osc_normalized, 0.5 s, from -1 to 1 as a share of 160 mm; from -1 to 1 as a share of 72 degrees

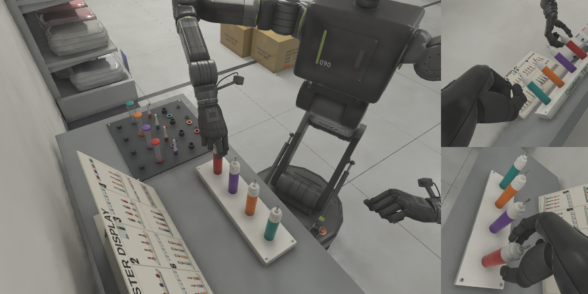R 439 -189 133, -1 -1 -100, 60 80 -1, 42, tips 15 18 125, 23 75 125, 6 75 126, -10 40 66, -21 39 60. L 387 249 118, 55 -57 -61, -25 59 -77, 0, tips 35 -65 102, 21 -42 64, 6 -40 64, -10 -38 59, -22 -37 55. Base. Camera 916 159 741, -57 -40 -72, -59 80 2

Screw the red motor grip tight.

[0.001, 0.006, 0.003, -0.001, 0.000, 0.592, 0.13, 0.000, 0.000, 0.000, 0.000, 0.000, 0.000, 0.000, 0.000, 0.000, 0.000, 0.000, 0.000, 0.000, 0.000, 0.000, 0.000, 0.000, 0.000, 0.000, 0.000, 0.000, 1.00, 0.000, 0.000, 0.000, 0.000, 0.000, 0.000, 0.000, 0.000, 0.000, 0.000, 0.000, 0.000, 0.000, 0.000, 0.000, 0.000, 0.000, 0.000]
